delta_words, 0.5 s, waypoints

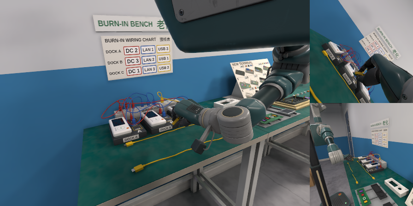R 63 233 490, -23 67 71, -59 -68 44, 0, tips 15 36 125, 16 56 126, 6 45 63, -10 43 56, -22 42 51. Base. Camera 345, -2 31 95, 100 7 0

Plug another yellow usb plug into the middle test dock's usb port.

R right 21 down 8 away 66 cw 25 tipright 30 open 1t501513496i502488496m500500500r500500500l500500500 B500500500
